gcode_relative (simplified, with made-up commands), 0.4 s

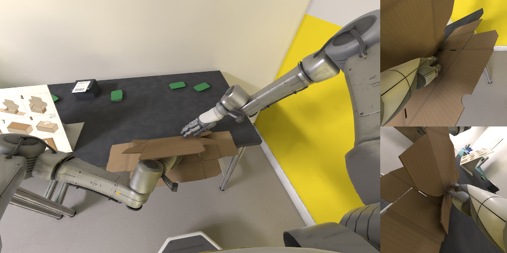R 568 -155 882, 0 1 -100, 0 100 1, 38, tips 31 106 99, 29 155 105, 5 165 110, -19 153 110. L 445 10 828, 10 -5 -99, -86 49 -11, 38, tips 31 -106 99, 29 -155 104, 6 -165 111, -19 -154 107. Base. Camera 132 -13 1449, 66 -10 -75, -15 -99 0

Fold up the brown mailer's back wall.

T1 G91 G1 X11.0 Y0.3 Z3.8 A1.4 B0.1 C-0.3 S39.2
T1 M100 (thumb) -0.3 -1.3 -0.1
T2 G91 G1 X0.0 Y0.0 Z0.0 A0.0 B0.0 C0.0 S23.1
T2 M100 (thumb) -0.8 1.9 2.4
T2 M100 (middle) -1.4 -0.1 -0.1
